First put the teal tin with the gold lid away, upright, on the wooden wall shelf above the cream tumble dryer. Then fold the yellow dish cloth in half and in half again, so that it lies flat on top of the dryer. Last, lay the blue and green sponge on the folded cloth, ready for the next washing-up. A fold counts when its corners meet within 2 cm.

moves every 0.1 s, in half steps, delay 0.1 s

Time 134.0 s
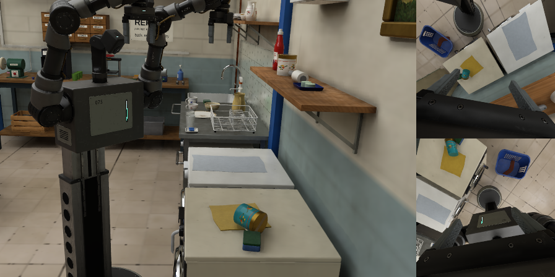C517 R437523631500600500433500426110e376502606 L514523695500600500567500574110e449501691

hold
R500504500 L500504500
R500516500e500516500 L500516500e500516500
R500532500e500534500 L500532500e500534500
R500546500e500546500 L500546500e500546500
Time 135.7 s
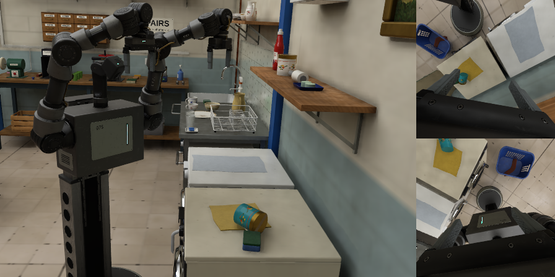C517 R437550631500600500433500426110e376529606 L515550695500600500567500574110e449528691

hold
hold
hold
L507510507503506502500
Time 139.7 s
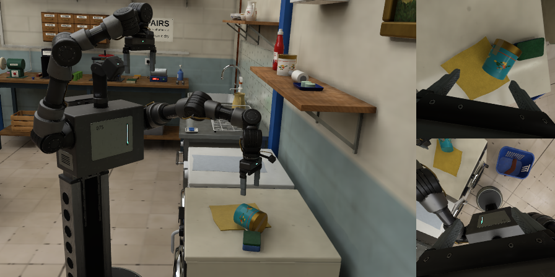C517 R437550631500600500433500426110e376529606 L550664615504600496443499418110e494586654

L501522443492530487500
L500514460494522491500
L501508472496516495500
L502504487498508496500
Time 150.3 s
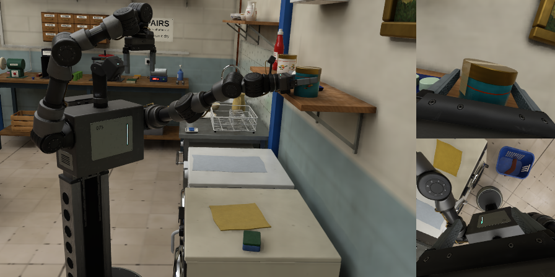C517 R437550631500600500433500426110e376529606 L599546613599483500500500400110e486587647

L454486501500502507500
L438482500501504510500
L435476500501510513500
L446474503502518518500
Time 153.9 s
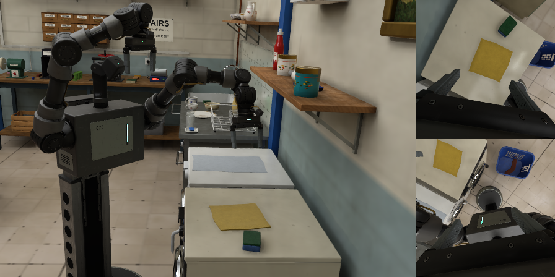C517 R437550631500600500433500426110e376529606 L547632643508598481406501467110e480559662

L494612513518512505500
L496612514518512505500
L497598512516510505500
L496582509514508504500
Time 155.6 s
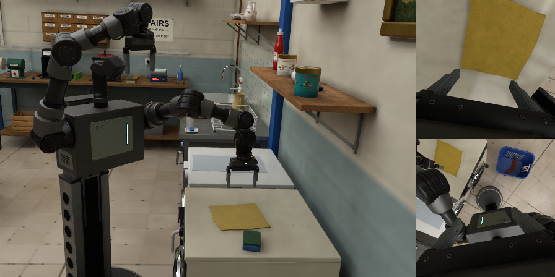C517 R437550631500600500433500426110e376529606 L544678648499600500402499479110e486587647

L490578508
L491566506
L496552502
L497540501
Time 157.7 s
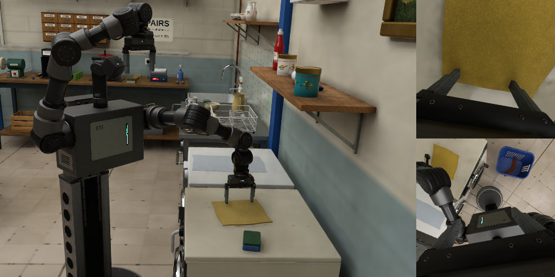C517 R436550631500600500433500426110e376529606 L545699664500600500402500479110e494599649

L517506561
L516504563
L516506563
L515506560
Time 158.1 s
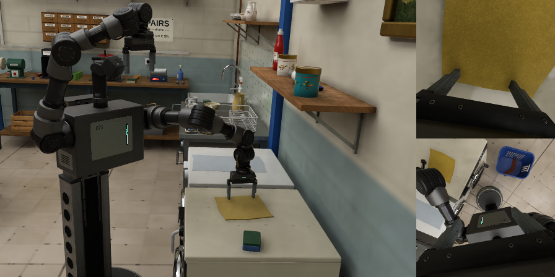C517 R436550631500600500433500426110e376529606 L548699675500600500402500479110e499599654

L514504552
L510506540
L503506524
L500502512
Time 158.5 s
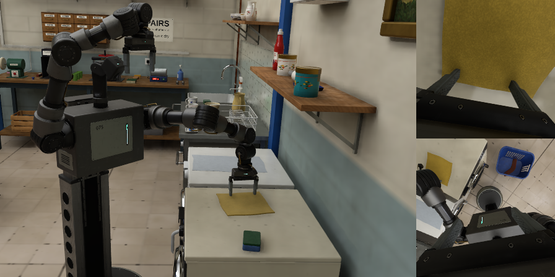C517 R436550631500600500433500426110e376529606 L550699683500600500402500479110e503600658

L499488504
L502468501500498500497
L502452497500496500500
L500446493500490500493
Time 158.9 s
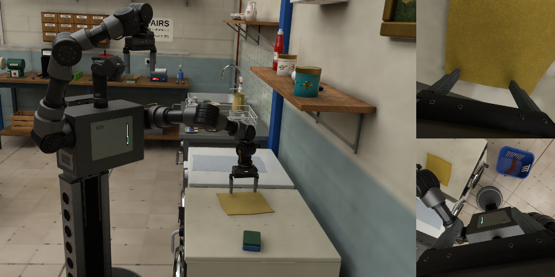C517 R437550631500600500433500426110e376529606 L551694684500600500403500478107e502596658

L502454487502480501500
L508468481502470501493
L510478478502462501500
L509480475503460499493e494474506
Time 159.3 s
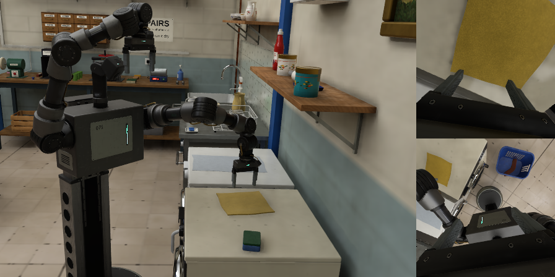C517 R436550631500600500433500426110e376529606 L552687680500600501408500460095e500591658

L508478474503460499500
L509476472503460499493
L508476474502460501500
L508476474500460500493
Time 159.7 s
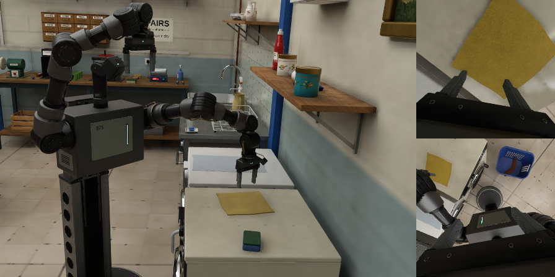C517 R436550631500600500433500426110e376529606 L553682675499600502423501436081e499586659

L508478474501462498500
L506478473503462499493
L506476473503460499500
L506476473503460499492
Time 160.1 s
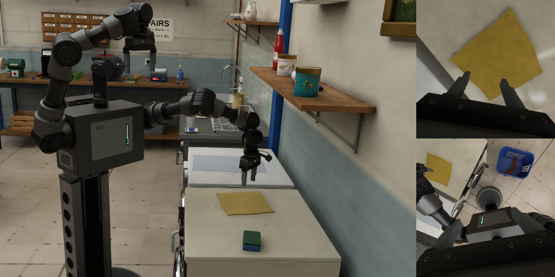C517 R437550631500600500433500426110e376529606 L555678670499600503444502417067e498582660

L506476473501460498500
L506478473501460498493
L505478474501462498500
L503476473503462499493e497496498
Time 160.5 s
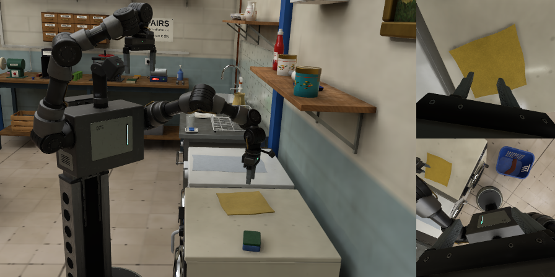C517 R437550631500600500433500426110e376529606 L556673664499600504469504405052e497579662

L503476473503462499500e496500495
L501476472503460499494e496500495
L501476472502460497500e496494499
L502476475502462497495e496494499
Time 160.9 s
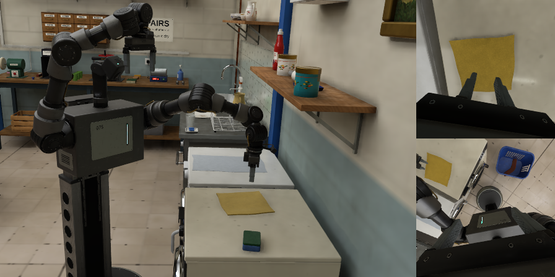C517 R437550631500600500433500426110e376529606 L557668659498600506496506400039e496578661

L501480477501466498500e497498501
L500484481501470498500e499502497
L499490487501478498500e499502497
L500492493501484498500
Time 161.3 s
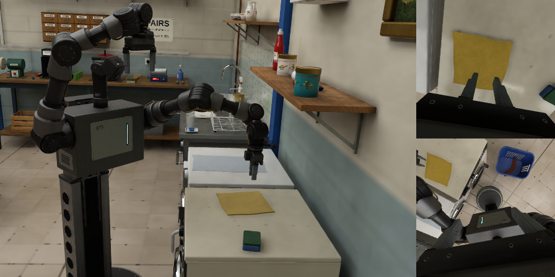C517 R437550631500600500433500426110e376529606 L557665655499600507516507402034e496578661

L501494496
L499496497500498500503
hold
hold
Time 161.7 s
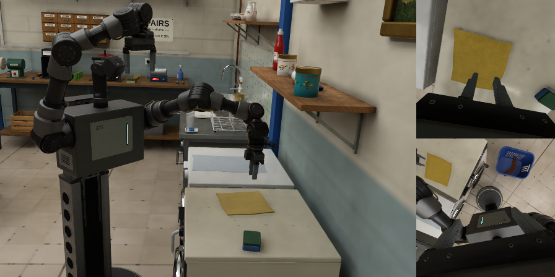C517 R437550631500600500433500426110e376529606 L557664654499600507521507402038e496578661

L500500500500500500494
hold
hold
L500514493
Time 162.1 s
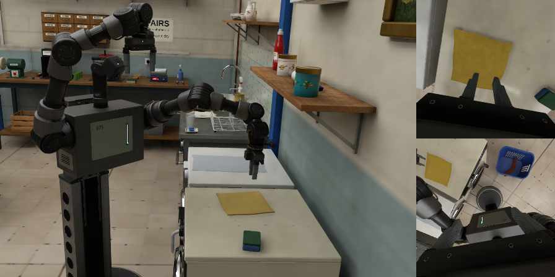C517 R437550631500600500433500426110e376529606 L557664654499600507521507402032e496578661

L499530483502500501500
L501550469503502502500e511548483
L500562460504502501500e514564478
L501578451506502502500e516578479
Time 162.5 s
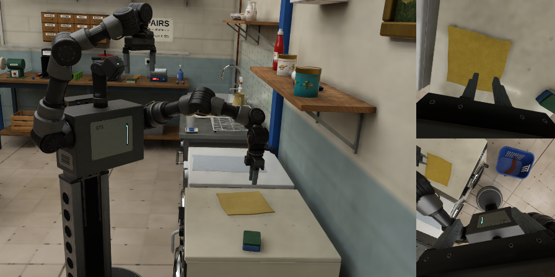C517 R436550631500600500433500426110e376529606 L557673649498600509520509402032e498586658

L502582446506502502500e519580489
L501582448506502502500e523588494
L500576460504500501500e523582501
L500564474
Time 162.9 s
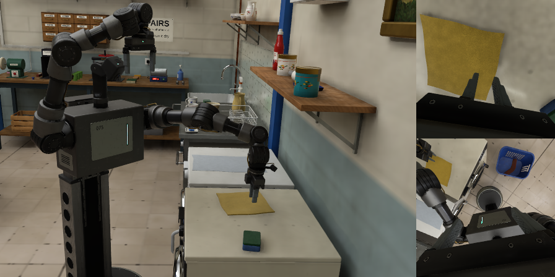C517 R437550631500600500433500426110e376529606 L557689639497599514519514403032e503603657

L500554486
L501538496
L498526499
L500516500
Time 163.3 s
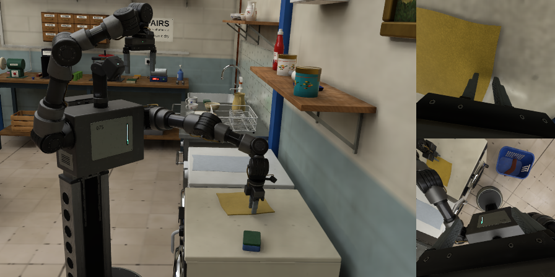C517 R437550631500600500433500426110e376529606 L557697637497599514519514403032e504610658

L500512500
L500510500
L500508500
L500506500
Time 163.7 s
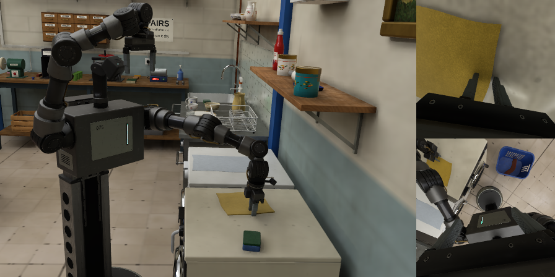C517 R437550631500600500433500426110e376529606 L557699637497599513519514403031e505611658

hold
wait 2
L499506504502500501493
L498506506502500501485
L498506511
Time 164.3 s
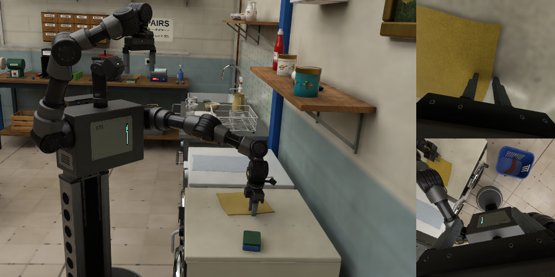C517 R436550631500600500433500426110e376529606 L557699637497599513519513403026e505611657

L498504513500500500490
L497506515
L497506515500500500493
L497508512502500501494
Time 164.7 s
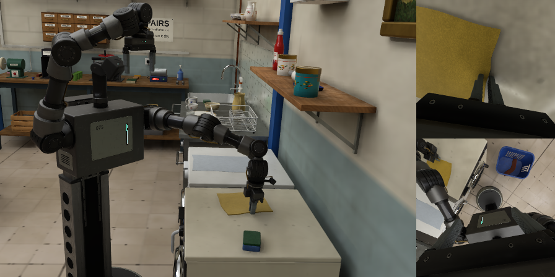C517 R436550631500600500433500426110e376529606 L557699639498599513519513403010e503610656

L498508511502500501495
L497510508
L498508506
L497494508502500501500
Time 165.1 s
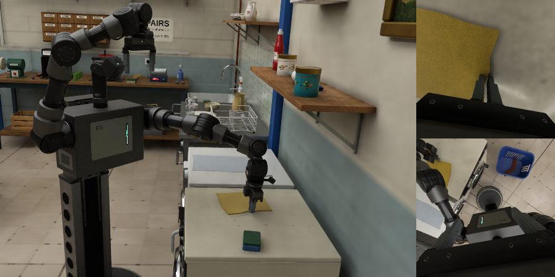C517 R436550631500600500433500426110e376529606 L556699640498599514519514403008e502609655

L498476511
L496458514503500502500
L494446520504500501500
L492444531502500501500
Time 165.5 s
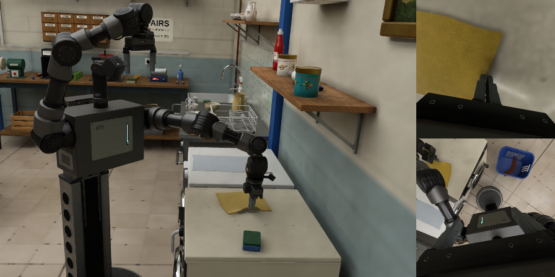C517 R437550631500600500433500426110e376529606 L556694643497599515519516403003e501604654

L490450541497500501500
L488464552496500499490
L487474556494500498500
L488482559494500498500
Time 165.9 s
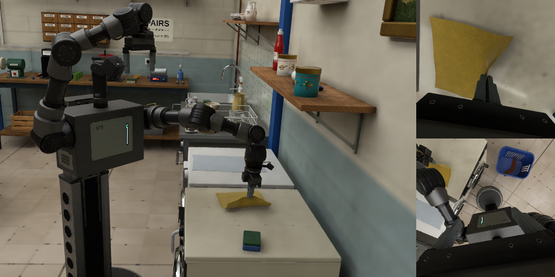C517 R436550631500600500433500426110e376529606 L554685651498599514519514403003e496596651

L488488559494500498500
L489494550496500499500
L492496538496500499500
L495498518
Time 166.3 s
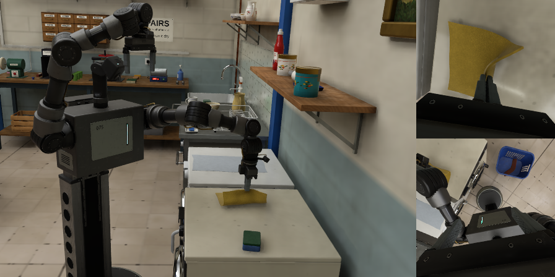C517 R437550631500600500433500426110e376529606 L552683661499600510519510402003e494594650

hold
hold
hold
hold
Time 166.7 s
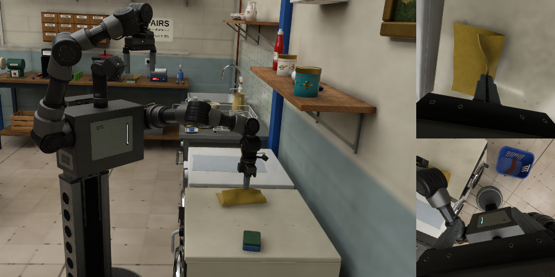C517 R437550631500600500433500426110e376529606 L551682664499600509519509402003e494594650

hold
hold
hold
hold
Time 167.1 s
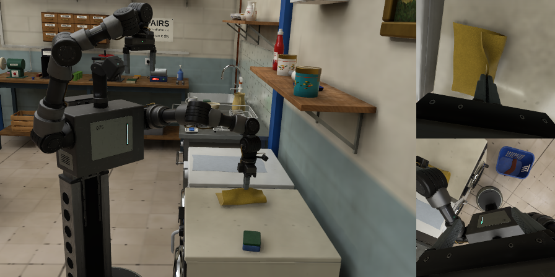C517 R437550631500600500433500426110e376529606 L551682664499600509519509402003e494594650

hold
L495502516496500499500
L489506531493498500500
L483510548489498498500
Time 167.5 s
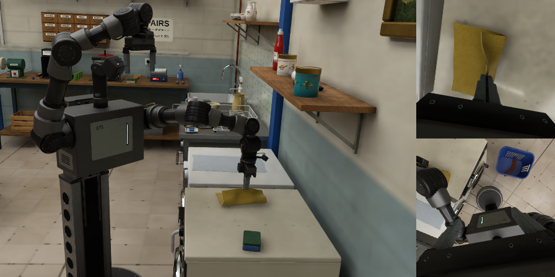C517 R437550631500600500433500426110e376529606 L551683664499600508519508402003e494594650

L481512554489498498500
L478516559485498497500
L480520556483498496500e522490524
L481526554479498496500e532482538
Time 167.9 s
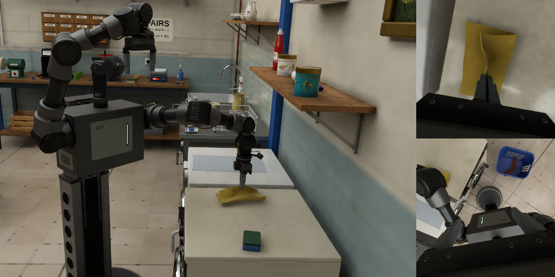C517 R436550631500600500433500426110e376529606 L547686676500600498520498402003e496593653

L483528551477498495500e540488545
L485526541479498496500e540498545
L489522531481498497500e537506541
L492520523481500497500
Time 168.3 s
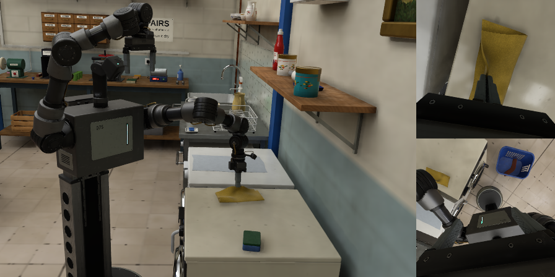C517 R437550632500600500433500426110e376529606 L544691685504599483521483404003e504592662

L491520521482500495500
L492518519483498496500e530504541
L495514516488498497523e526498541
L496508509e516496527
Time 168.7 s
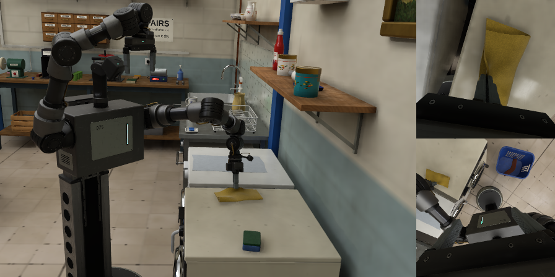C517 R437550631500600500433500426110e376529606 L542695690507596472522471407003e510593670

hold
hold
L498496499
L498482503503500502500
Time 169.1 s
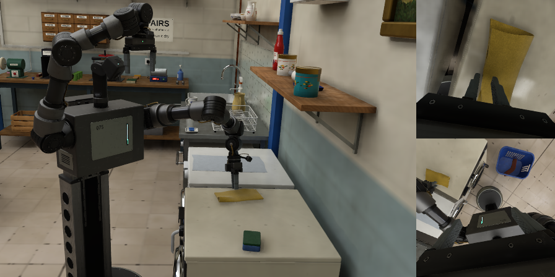C517 R437550631500600500433500426110e376529606 L542695690507595470521469407026e511593671

L497466508506502502500
L499452509511504502500
L500450507513510502504
L507460500512520500500
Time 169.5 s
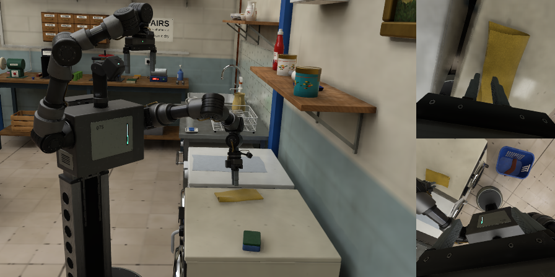C517 R437550632500600500433500426110e376529606 L542688692506597475520474405026e507587668

L513478494507532497500e493484500
L518488490504538498500e500488507
L520492492504540498505
L520490492504540498500
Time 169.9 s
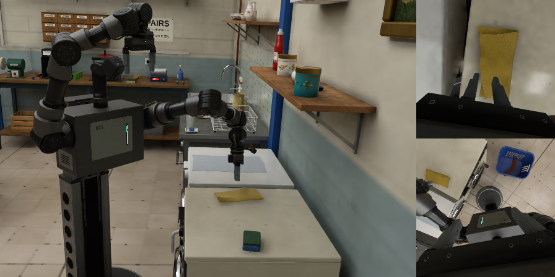C517 R437550631500600500433500426110e376529606 L544684691502598479498479402031e506585668

L518490490504540498500
L518488488505538496500e501498503
L519490489505538496500e499486509
L519488489504540498500e501486510
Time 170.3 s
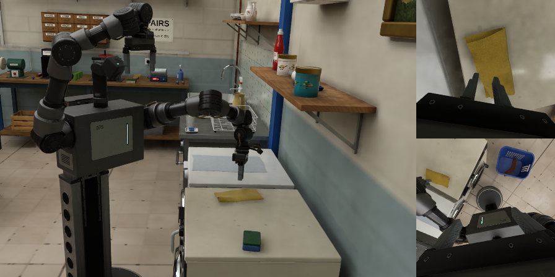C517 R437550631500600500433500426110e376529606 L548682689498598482474482405031e506585669

L521488490504540498500e503498507
L521488490504540498500
L519490489504540498500
L519488489504540498500
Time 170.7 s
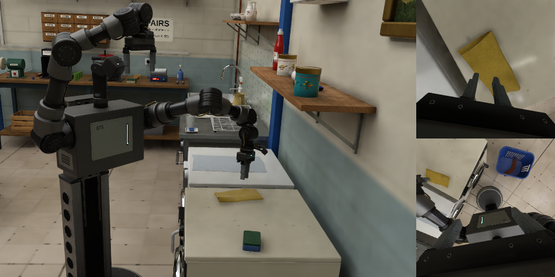C517 R437550631500600500433500426110e376529606 L552679686495599486445486417031e507584670

L519488489504540498504
L521488490502540497500e503492509
L520488492504540498500e504488512
L521486490504540498500
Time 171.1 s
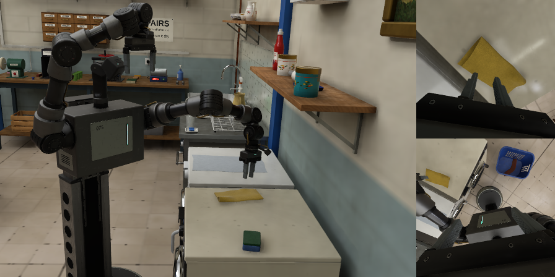C517 R437550631500600500433500426110e376529606 L556677684494599490424489436035e508584671

L519488489504540498500
L519488489504540498500
L519488489504538498500
L517490492502534497503e504498508
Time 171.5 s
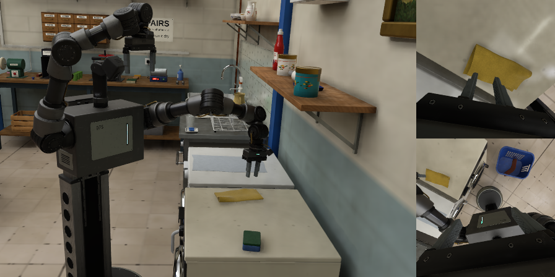C517 R437550631500600500433500426110e376529606 L560675682493600495409491459035e508585672

L513492494501530498500e502492511
L509492497501522498497e502492508
L508494496503516499500
hold
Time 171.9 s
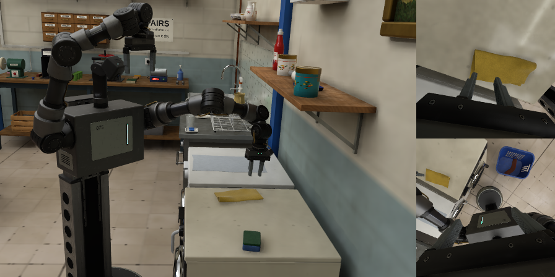C517 R437550631500600500433500426110e376529606 L563673681493600498403493477034e509584673

L501500498
hold
hold
hold
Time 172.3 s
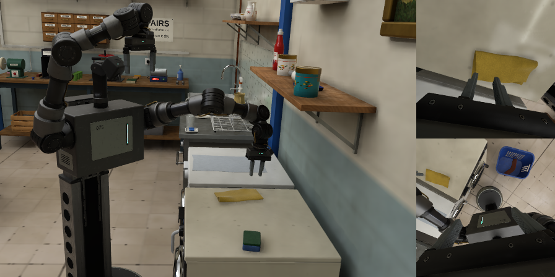C517 R437550631500600500433500426110e376529606 L564673681493600499402493479034e509585673

hold
hold
L496500499500494500500
L491502499500488500504
L482502498500480500500
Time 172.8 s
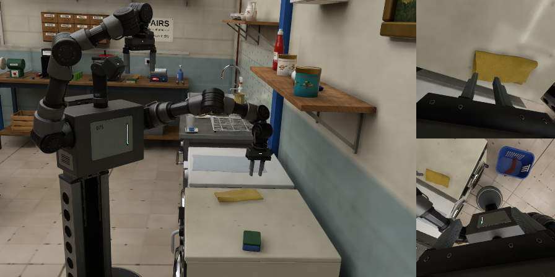C517 R437550631500600500433500426110e376529606 L563673681493600499403493478034e509585673

L477502499498474499500
L472504499498468499500
L469506499499462502500
L468506498499460502500
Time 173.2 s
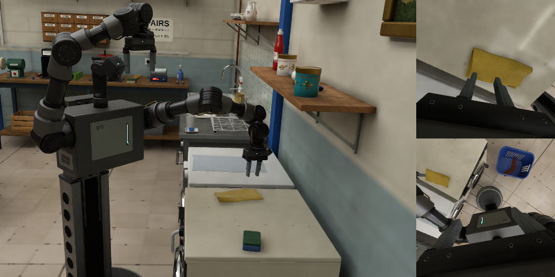C517 R437550631500600500433500426110e376529606 L558674681494600496409493458038e505582669

L468506498499460502505
L468506498500460500500
L468504498500460500500
L468504498499462502500
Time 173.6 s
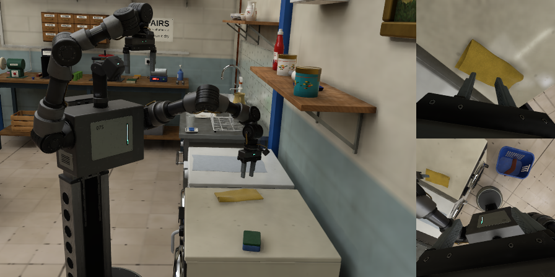C517 R437550631500600500433500426110e376529606 L552675680495600494425492435043e501579666

L468506498499460502500
L469506499499460502500e482482491
L468506498500460500500
L468506498500460500500
